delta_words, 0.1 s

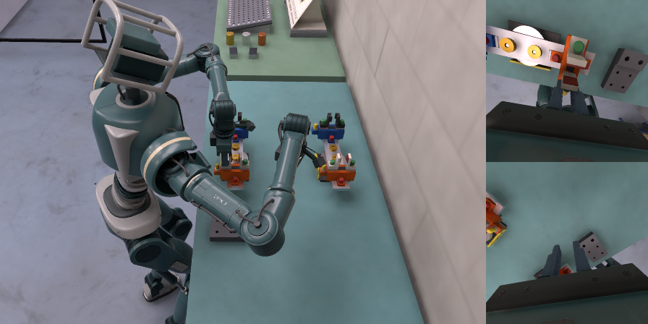R 147 886 815, -1 100 0, -45 -1 -89, 24. L -45 963 977, 0 100 1, 1 1 -100, 15. Base. Camera 1110, 1 70 71, 100 -2 0

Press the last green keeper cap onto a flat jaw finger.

R right 0 L down 8 tipaway 0 close 15 B500500500
